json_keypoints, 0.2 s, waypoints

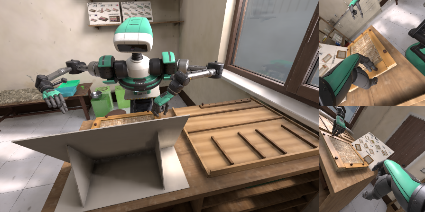R 424 -383 113, 35 33 -88, 64 60 48, 50, tips 15 2 124, 15 91 125, 6 44 74, -9 40 66, -21 40 59. L 438 117 55, -1 -1 -100, -10 99 -1, 24, tips 15 -27 124, 24 -66 125, 7 -66 125, -10 -40 66, -21 -39 59. Base. Camera 1098 70 476, -87 5 -49, 8 100 -4
{"right": {"points": [382.0, -422.8, 217.8, 401.6, -404.0, 95.7, 446.4, -361.7, 129.7], "thumb": [15.0, 2.0, 124.3], "index": [15.3, 91.3, 125.4], "middle": [6.4, 43.6, 74.4], "ring": [-9.5, 40.4, 66.4], "little": [-21.5, 39.6, 59.4]}, "left": {"points": [438.9, 118.1, 174.9, 436.0, 138.3, 54.6, 440.5, 94.7, 55.2], "thumb": [14.5, -27.3, 124.3], "index": [23.7, -66.0, 125.1], "middle": [6.6, -66.3, 125.1], "ring": [-9.6, -40.0, 65.7], "little": [-21.4, -39.3, 59.5]}, "base": [0.0, 0.0, 0.000]}

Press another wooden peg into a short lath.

{"right": {"points": [382.9, -422.6, 218.0, 402.5, -403.8, 96.0, 447.2, -361.6, 129.8], "thumb": [14.9, 1.8, 124.3], "index": [15.3, 91.4, 125.4], "middle": [6.4, 43.6, 74.5], "little": [-21.4, 39.6, 59.5]}, "left": {"points": [441.2, 119.2, 187.5, 438.4, 140.9, 67.5, 443.0, 97.0, 67.6], "thumb": [14.6, -27.6, 124.3], "index": [23.6, -68.0, 126.1], "ring": [-9.6, -40.0, 65.8], "little": [-21.0, -39.0, 59.4]}, "base": [0.0, -0.1, 0.000]}
